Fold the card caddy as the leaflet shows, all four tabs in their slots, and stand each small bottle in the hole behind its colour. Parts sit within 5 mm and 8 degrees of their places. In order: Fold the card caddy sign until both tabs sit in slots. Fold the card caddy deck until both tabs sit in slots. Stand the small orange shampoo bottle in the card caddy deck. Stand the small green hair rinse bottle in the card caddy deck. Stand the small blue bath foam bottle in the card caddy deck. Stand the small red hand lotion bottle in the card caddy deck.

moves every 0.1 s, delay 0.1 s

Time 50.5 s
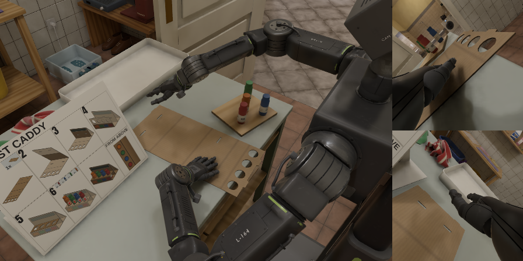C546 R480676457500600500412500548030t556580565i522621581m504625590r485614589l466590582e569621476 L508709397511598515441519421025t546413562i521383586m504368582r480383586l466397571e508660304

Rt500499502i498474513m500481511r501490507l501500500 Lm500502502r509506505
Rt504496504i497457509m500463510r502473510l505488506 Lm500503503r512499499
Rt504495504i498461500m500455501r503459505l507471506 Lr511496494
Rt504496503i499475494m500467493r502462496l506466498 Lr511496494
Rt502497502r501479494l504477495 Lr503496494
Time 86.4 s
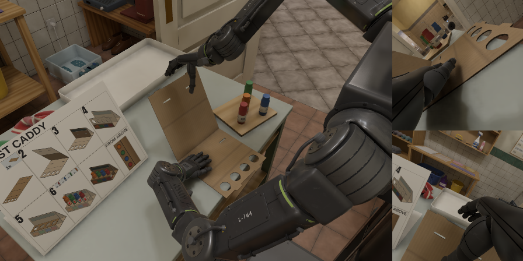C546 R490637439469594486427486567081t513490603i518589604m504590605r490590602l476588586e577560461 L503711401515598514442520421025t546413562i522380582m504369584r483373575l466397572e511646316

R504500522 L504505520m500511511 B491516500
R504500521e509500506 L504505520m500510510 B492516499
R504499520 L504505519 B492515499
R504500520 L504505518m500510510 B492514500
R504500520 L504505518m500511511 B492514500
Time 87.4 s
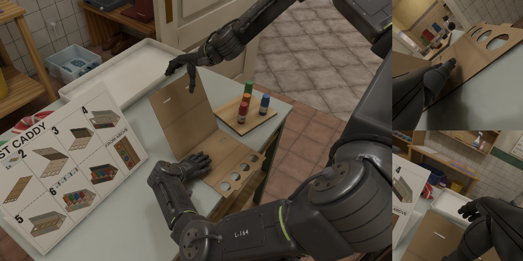C546 R491637440469594486427486567081t513490603i518589604m504590605r490590602l476588586e583561450 L503710401515598514442521421025t546413562i522381583m504370585r483373575l466397572e509646316

R503499512 L503505510m500510511 B496508500
R502500511 L502505509m500509510 B496507500
R502500509 L502505508 B496507500
R502500507 L502505506 B497505500
R502499505 L502505504m499507508 B498504500
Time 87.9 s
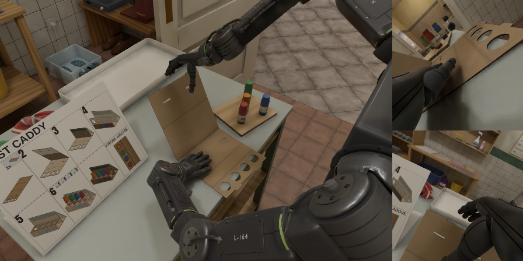C546 R491637440469594486427486567081t513490603i518589604m504590605r490590602l476588586e584560446 L503710401515598515442521421025t546413562i522381583m504370585r483373575l466397572e509645316

R501500504 L502506502m498506506
Lm498502502
Lm498497496
Lm497495493
Lm497496493
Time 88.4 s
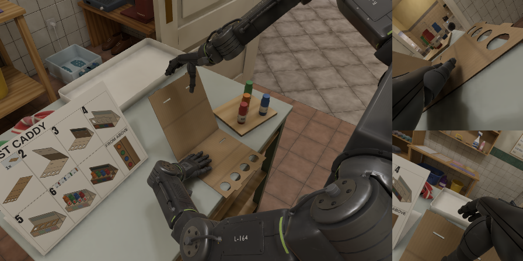C546 R491637440469594486427486567081t513490603i518589604m504590605r490590602l476588586e584560445 L503711401515598515442521421025t546413562i522381583m504369584r483373575l466397572e510645317

Lm499496494
L502503500m502501501
Lm502502503
Lm502505507
Lm501504505
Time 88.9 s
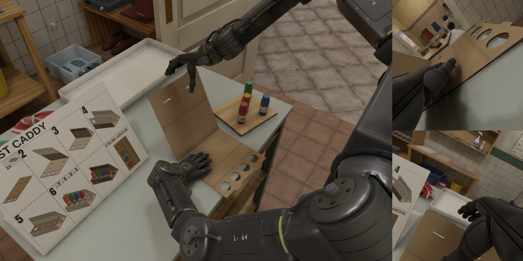C546 R491637440469594486427486567081t513490603i518589604m504590605r490590602l476588586e584560446 L503711401515598514442520421027t546413562i523379581m503367580r483373575l466397572e510645317

Lm501505506
Lm501506506
Lm501508508
Lm501510510
L501500500500500500500m501510511
Lm501508509
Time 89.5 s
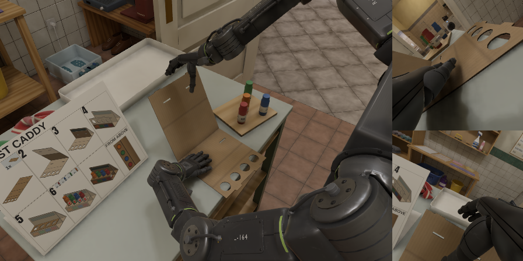C546 R491637440469594486427486567081t513490603i518589604m504590605r490590602l476588586e584560446 L503711402515598514442520421025t546413562i523381583m504370584r483373575l466397572e510645317

hold
Lm500507507
L500502498m500506506
Lm499504505
Lm499503504
Lm499503503
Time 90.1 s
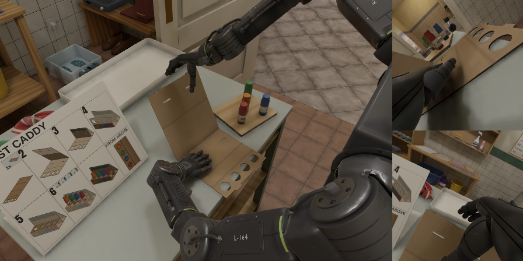C546 R491637440469594486427486567081t513490603i518589604m504590605r490590602l476588586e584560446 L503710402516597516442522421023t546413562i523383585m504372587r483373575l466397572e510645317

Lm499500500
Lm499495494
hold
Lm499496493
Lm500498497
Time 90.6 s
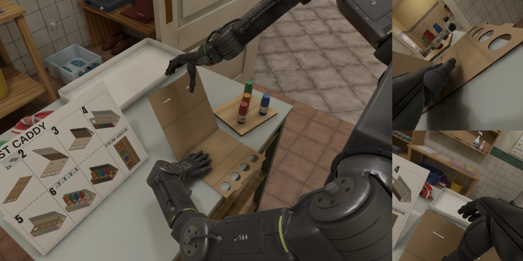C546 R491637440469594486427486567081t513490603i518589604m504590605r490590602l476588586e584560446 L503710402516598515442522421025t546413562i523382584m503368582r483373575l466397572e510645317

Lm501500500
hold
Lm501501501
hold
hold
Lm500495493
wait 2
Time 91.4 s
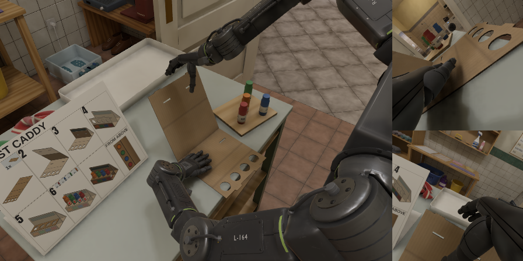C546 R491637440469594486427486567081t513490603i518589604m504590605r490590602l476588586e584560446 L503710402516598515442522421025t546413562i523382584m504368582r483373575l466397572e510645317

Lm500501501
Lm500503504
hold
hold
Lm500496495
Lm499495493
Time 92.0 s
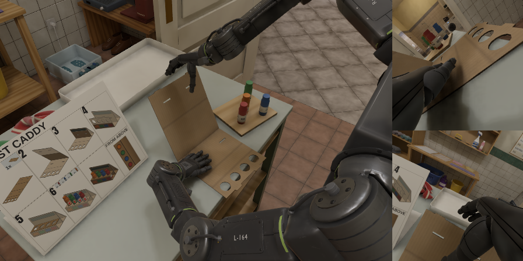C546 R491637440469594486427486567081t513490603i518589604m504590605r490590602l476588586e584560446 L503710402516598515442522421024t546413562i523382584m504370585r483373575l466397572e510645317

hold
Lm500501500
Lm500503504
Lm501505506
hold
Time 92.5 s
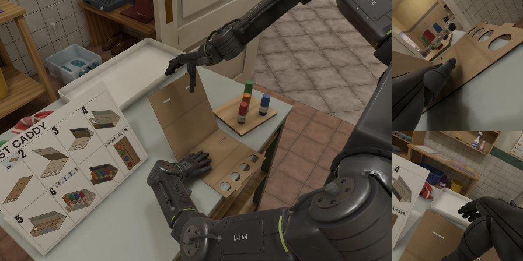C546 R491637440469594486427486567081t513490603i518589604m504590605r490590602l476588586e584560446 L503710402516598515442521421025t546413562i523382584m503368582r483373575l466397572e510645317

hold
hold
Lm500501502
Lm499502503
Lm499503504
hold
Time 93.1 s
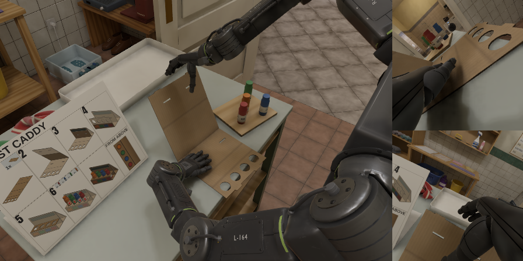C546 R491637440469594486427486567081t513490603i518589604m504590605r490590602l476588586e584560446 L503710402516598515442522421024t546413562i523382585m503371586r483373575l466397572e510645317

Lm500502502
Lm500498497
Lm500496494
hold
Lm500501501
Lm500503504
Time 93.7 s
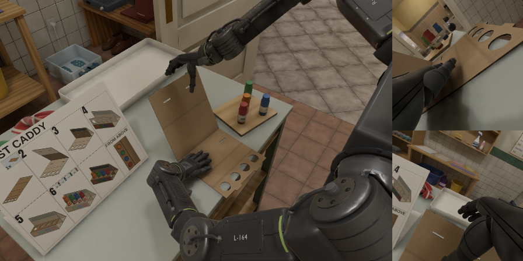C546 R491637440469594486427486567081t513490603i518589604m504590605r490590602l476588586e584560446 L503710402516598515442522421025t546413562i523382584m503367581r483373575l466397572e510645317

Lm500503504
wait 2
Lm500501502
Lm500502503
Lm501503504
Lm501501501
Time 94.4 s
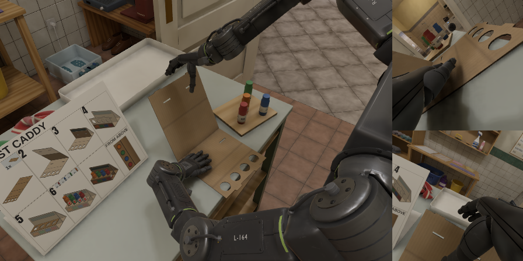C546 R491637440469594486427486567081t513490603i518589604m504590605r490590602l476588586e584560446 L503710402516598515442522421024t546413562i523382584m503370585r483373575l466397572e510645317

Lm501497496
Lm500495493
hold
Lm500498497
Lm500501501
Lm500502502
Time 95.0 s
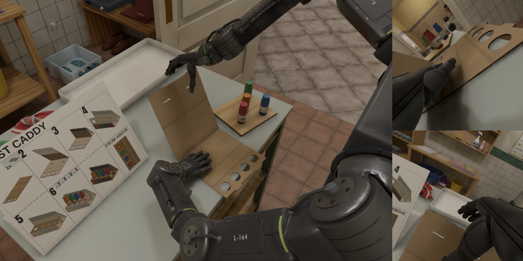C546 R491637440469594486427486567081t513490603i518589604m504590605r490590602l476588586e584560446 L503710402516598515442522421026t546413562i523382584m504367581r483373575l466397572e510645317

hold
hold
Lm499495493
hold
Lm499496493
Lm500501501
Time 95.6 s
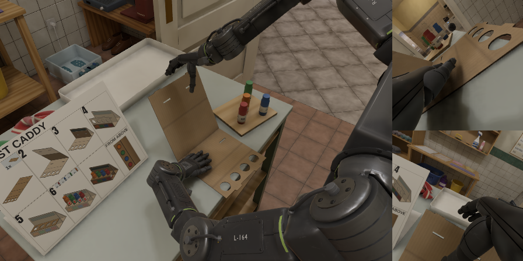C546 R491637440469594486427486567081t513490603i518589604m504590605r490590602l476588586e584560446 L503710402516598515442522421026t546413562i523382584m503367581r483373575l466397572e510645317

Lm500502503
hold
Lm501500500
Lm501501501
hold
Lm500502502
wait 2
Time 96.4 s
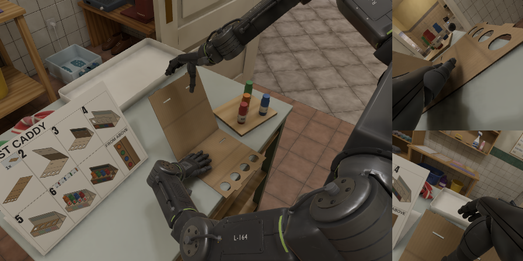C546 R491637440469594486427486567081t513490603i518589604m504590605r490590602l476588586e584560446 L503710402516598515442522421024t546413562i523382584m504371585r483373575l466397572e510645317

Lm499502502
hold
R500500500t500507502i500494502m500497501r500497500l500499501 Lm499503503
R497501504500500499500t500514502i500487502m500491501r500492500l500494503e497505500 Lm499503504
R492504509500500498500t500517501i500485501m500488500r500488500l500491504e494510501
R487507514499500497500i500489500m500489500r500488500e491515500 Lm500503504
R484508518499500496500t500504500i500491500m500489500r500488500l501494503e488517499
R482510519499500496500t500504500i500496500m500495500r500495500l501491502e485519498 Lm501503503
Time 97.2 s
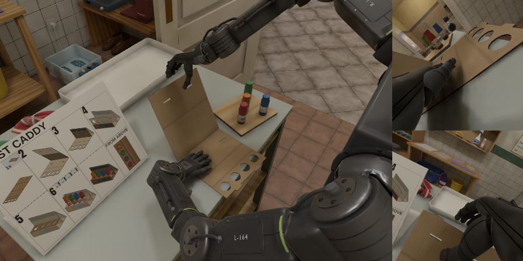C546 R488639443472595486427488567055t513507605i518572606m504576605r490576602l476579590e583562446 L503710402516598515442522421023t546413562i523382585m503371586r483373575l466397572e510645317

R481510520499500495500i500497500m500495500r500495500e484521497 Lm501500499
R481511520499500495500t500504500m500499500e484524497 Lm500498497
R484513518499500495500t500512498i500494499m500497499r500497500e485527497 Lm500499498
R491517510498500496500t500501500i500499500m500499500e491528499 Lm500501500
R500521502498501497500t500497500i500501500m500498500e496527502 Lm500501501
